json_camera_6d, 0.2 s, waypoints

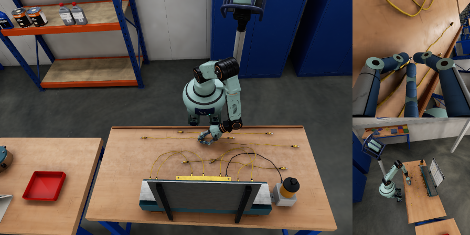R 159 141 1516, -78 47 42, -41 -89 22, 10, tips 0 -13 146, 11 6 147, -11 7 147. Base. Camera 1310, -10 -62 -78
{"arm": {"position": [0.159, 0.141, 1.516], "rotation": [-0.474, 0.007, -0.880, -0.412, -0.885, 0.215], "gripper": 0.010, "thumb": [0.000, -0.013, 0.146], "index": [0.011, 0.006, 0.147], "middle": [-0.011, 0.007, 0.147]}, "base": [0.000, 0.000, 0.000]}

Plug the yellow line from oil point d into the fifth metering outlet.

{"arm": {"position": [0.159, 0.145, 1.519], "rotation": [-0.474, 0.006, -0.881, -0.414, -0.884, 0.217], "gripper": 0.011, "thumb": [0.000, -0.014, 0.146], "index": [0.011, 0.007, 0.147], "middle": [-0.012, 0.006, 0.147]}, "base": [0.000, 0.000, 0.000]}
